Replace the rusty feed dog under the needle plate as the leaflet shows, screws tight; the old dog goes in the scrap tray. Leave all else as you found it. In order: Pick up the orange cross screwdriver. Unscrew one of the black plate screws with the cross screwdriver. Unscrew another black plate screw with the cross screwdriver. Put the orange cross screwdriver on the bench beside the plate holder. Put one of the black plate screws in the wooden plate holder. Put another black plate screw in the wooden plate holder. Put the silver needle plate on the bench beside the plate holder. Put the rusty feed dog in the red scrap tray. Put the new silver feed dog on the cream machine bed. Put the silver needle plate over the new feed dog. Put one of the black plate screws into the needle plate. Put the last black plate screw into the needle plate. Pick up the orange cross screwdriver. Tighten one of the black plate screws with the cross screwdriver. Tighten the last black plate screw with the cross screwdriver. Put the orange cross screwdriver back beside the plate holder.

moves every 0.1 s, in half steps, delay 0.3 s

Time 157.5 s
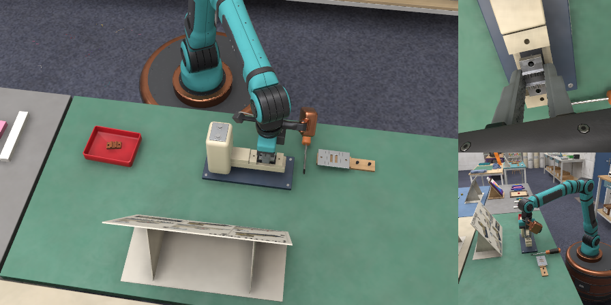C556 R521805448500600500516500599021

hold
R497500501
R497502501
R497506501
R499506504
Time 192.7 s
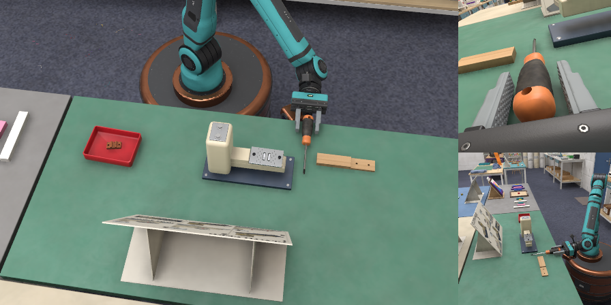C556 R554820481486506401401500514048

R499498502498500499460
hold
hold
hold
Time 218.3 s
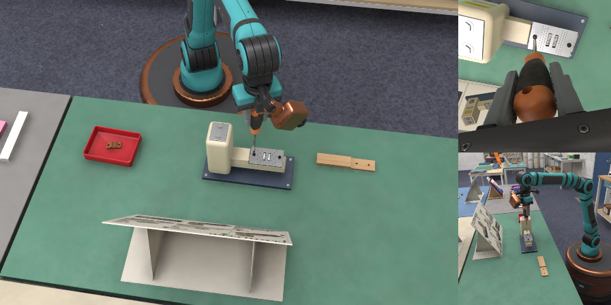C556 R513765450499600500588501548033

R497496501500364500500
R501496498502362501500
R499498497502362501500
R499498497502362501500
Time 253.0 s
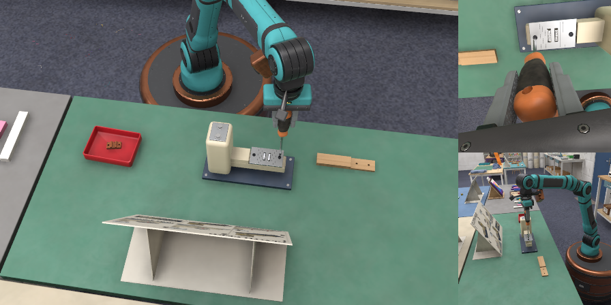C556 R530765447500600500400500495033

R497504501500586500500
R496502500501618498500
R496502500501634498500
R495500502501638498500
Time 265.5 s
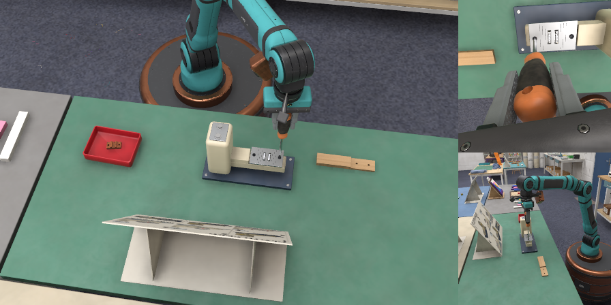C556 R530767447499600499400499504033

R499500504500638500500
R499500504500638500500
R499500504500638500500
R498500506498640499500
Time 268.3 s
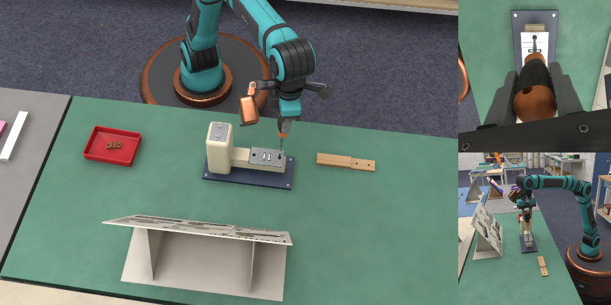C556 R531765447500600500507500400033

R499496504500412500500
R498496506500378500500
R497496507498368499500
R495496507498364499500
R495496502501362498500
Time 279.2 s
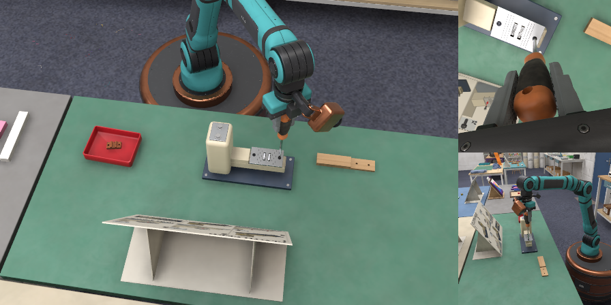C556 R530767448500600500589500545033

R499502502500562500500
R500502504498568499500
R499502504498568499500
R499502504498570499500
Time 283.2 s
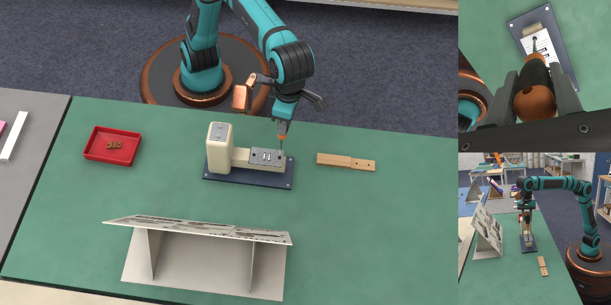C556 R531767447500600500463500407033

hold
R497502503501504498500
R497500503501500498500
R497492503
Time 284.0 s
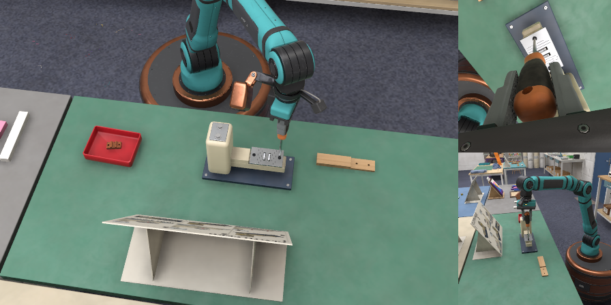C556 R531767447500600500461500408033

R520472538503490510500
R532490544504484517500
R542498548507480522500
R543504555506478524500
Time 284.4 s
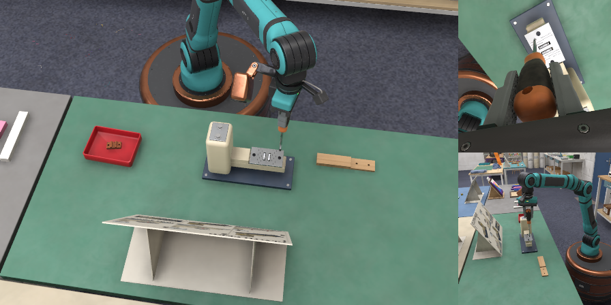C556 R531762450498600500462499408033

R546508552508478524500
R543510555507478522500
R543512555507478522500
R543522551506480524500
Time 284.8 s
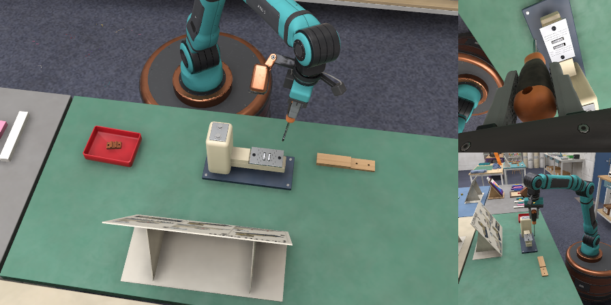C556 R538762457486599502472498404033

R545534545504482527500
R545546539504484529500
R545556534503486531500
R543560534503488531500
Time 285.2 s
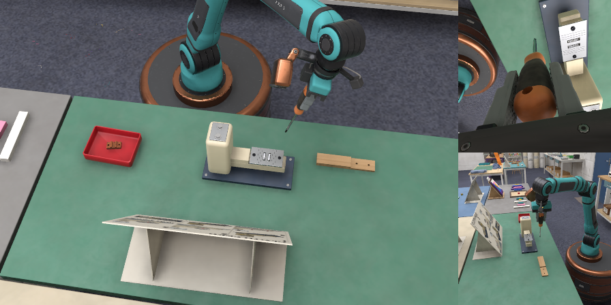C556 R547766466471596503486499401033

R543564534503488531500
R543566534503488531500
R540568535503488531500
R537574533501490530500
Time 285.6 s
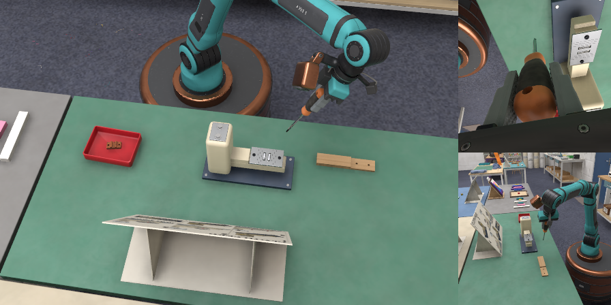C556 R554776471454589502493499400033

R535580526501492530500
R530576518501496526500
R521562512501498520500
R512538509499500513500
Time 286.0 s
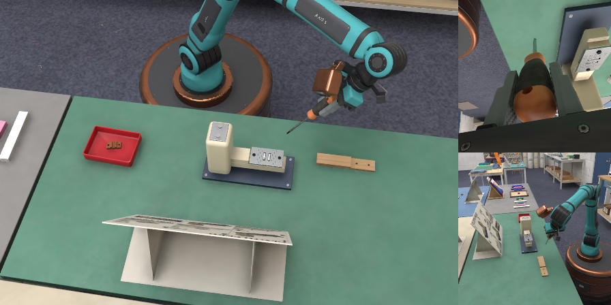C556 R560787476441580500499499400033

hold
hold
hold
R499496502
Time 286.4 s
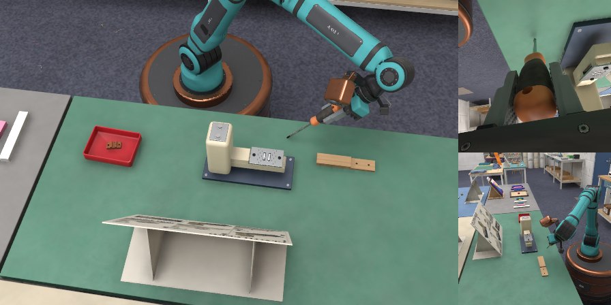C556 R564797478432573499501499400033

hold
R502498501500500500509
R510508502500500504500
R518516503500500506500
R525524503499500508509
R523526502500500506509
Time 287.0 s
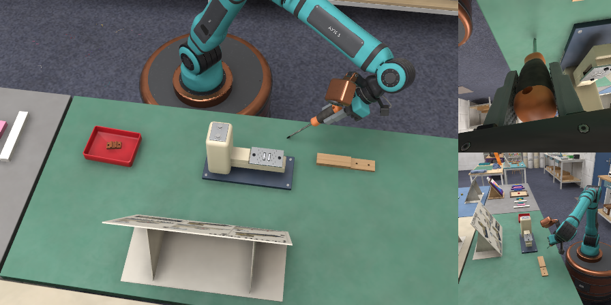C556 R564797478432573499500500400033

R520528503500500506500
R518530503500500506500
R518530503500500506500
R518528503500500506500
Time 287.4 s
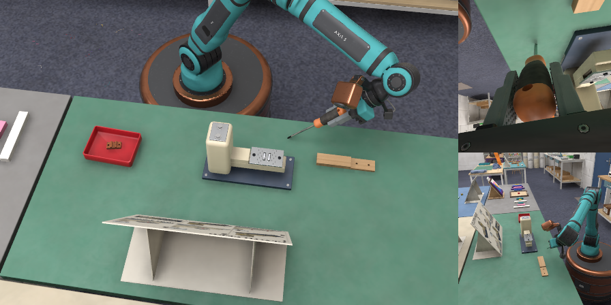C556 R568802478428570499501499400033

R517530500502500507497
R516534502501500509496
R514536503499500508500
R511528504500500506497
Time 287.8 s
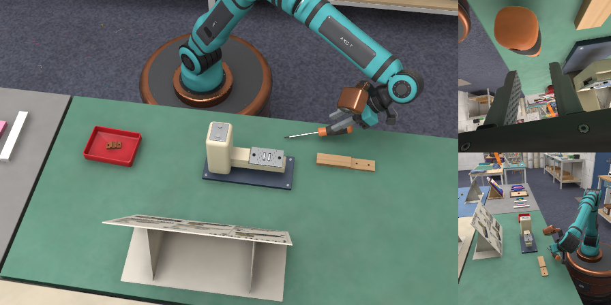C556 R571807478426567499501499400032

hold
R502504501500500500497
hold
R497496501500500500497
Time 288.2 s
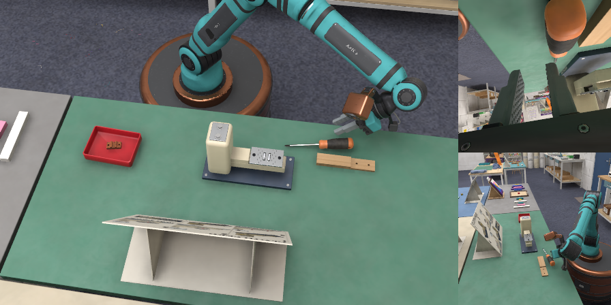C556 R574812478423564499501500400025

hold
R497498501500500500497
R499496502
R499496502500500500497
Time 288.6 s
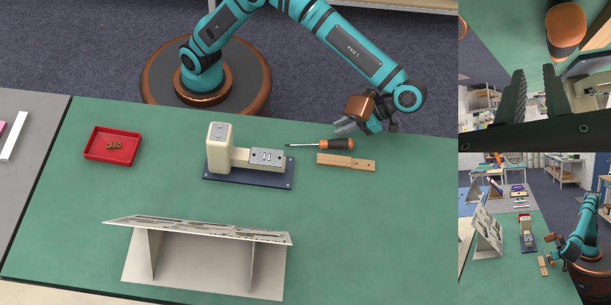C556 R574813478423563499501500400019

hold
R499498504500500500497
hold
R497496503498500499497
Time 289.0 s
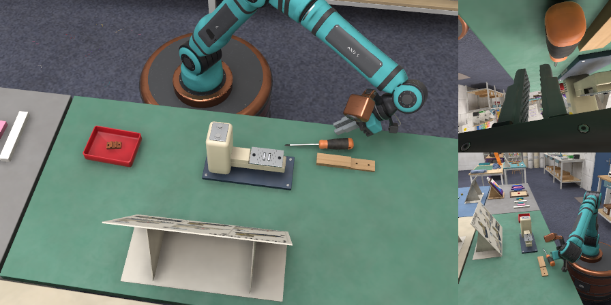C556 R574813478423563499501500400013

hold
R492496493500502500495
R478494468501506498500
R469494447501508498500
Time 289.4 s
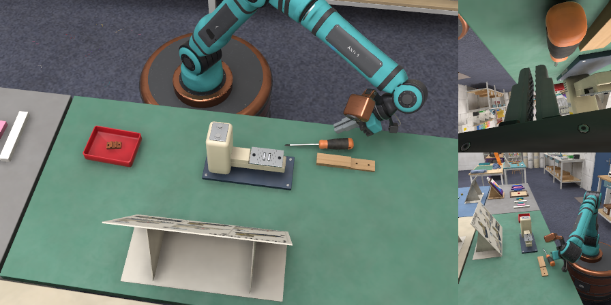C556 R574813478423563499501500400005

R471494435
R483500444
R494508466
R498512484
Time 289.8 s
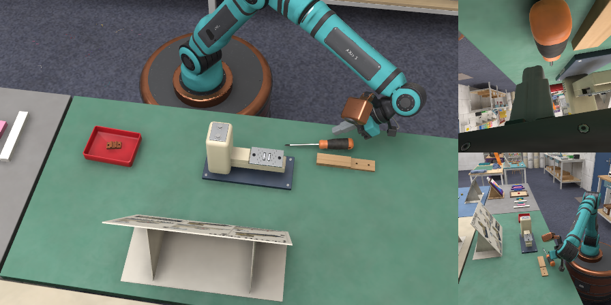C556 R571813472423564502498500400000

R499512497
R499508504
R498504510
R497498518
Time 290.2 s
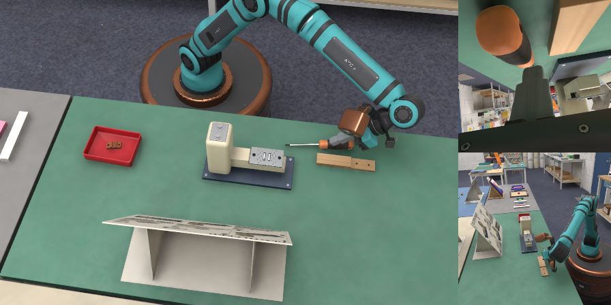C556 R570814466423564502497500400000

R498496523
R499496525
R499498525
R499498525
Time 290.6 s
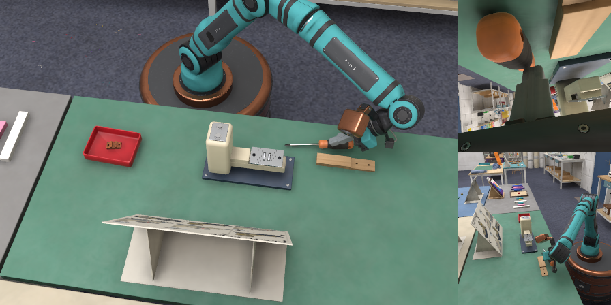C556 R570815467423564502497500400000

R501500526
R501500526
R501500526
R501500526
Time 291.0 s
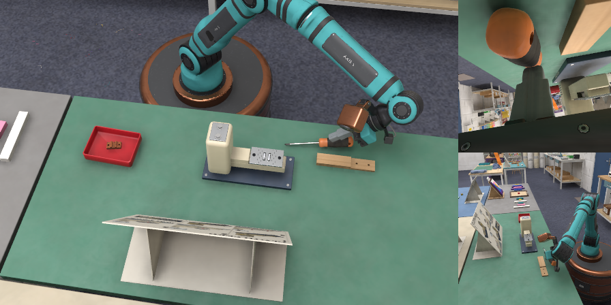C556 R570814471423564502497500400000

R501502526
R501502524
R501502524
R500500522
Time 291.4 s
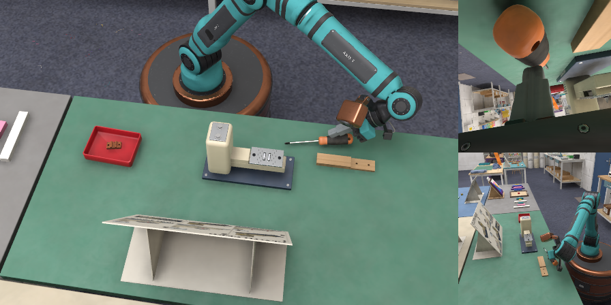C556 R570815475423564502497500400000

hold
hold
hold
hold
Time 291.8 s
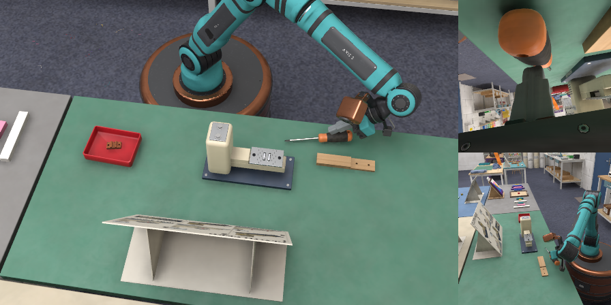C556 R570815479423564502497500400000

R499480504500500494514
R501462503499500487521
R508448501499500476500
R515446499498500467516
R520448499498500461500
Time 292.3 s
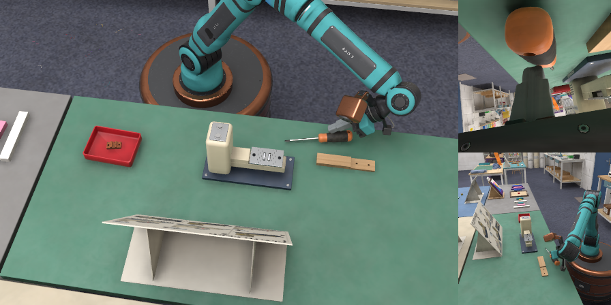C556 R570815479423564502497500400004

R522450498499500457516
R522448498499500457500
R524448499499500457516
R525448497497500456500
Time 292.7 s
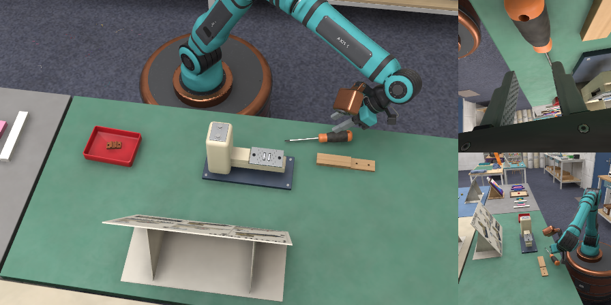C556 R572807479435576502497500400037

R526446499497500456516
R526446499497500456500
R524446499499500457516
R525446497499500457500
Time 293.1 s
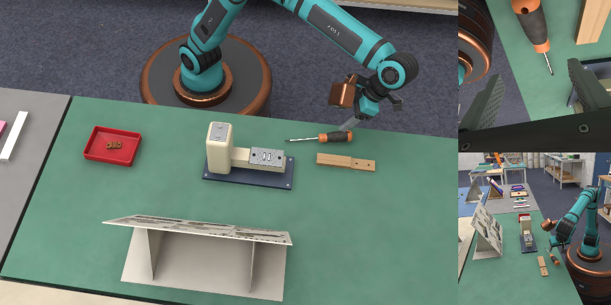C556 R577798478458591501497500400080

R524446499499500459508
R522454498499500463500
R517462500498500471500
R510474502499500480500
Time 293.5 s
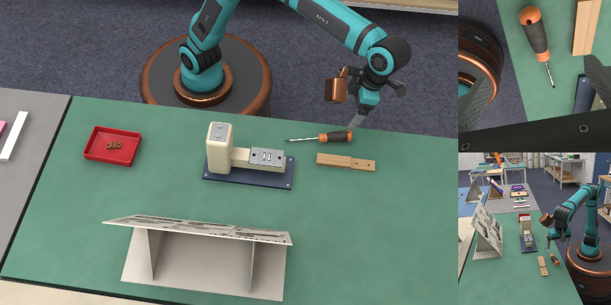C556 R581790477480598501497500400109

hold
hold
hold
R497496501
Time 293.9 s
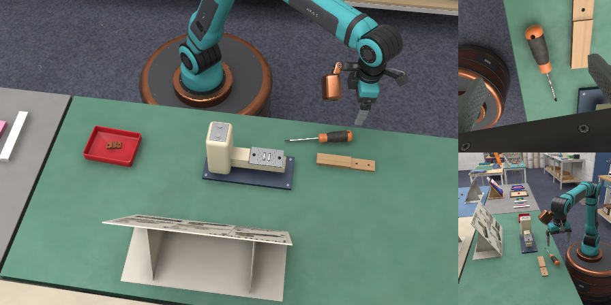C556 R584785477495600500497500400109

hold
hold
hold
hold
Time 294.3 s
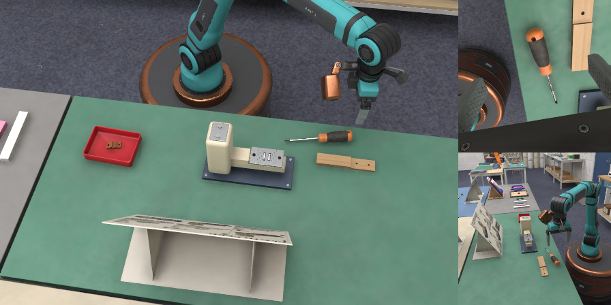C556 R584784477497600500497500400109

hold
hold
hold
hold
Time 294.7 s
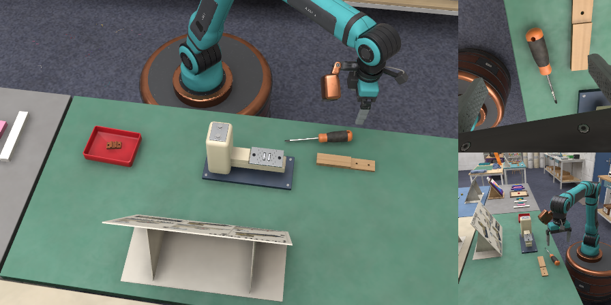C556 R584784477497600500497500400109

done
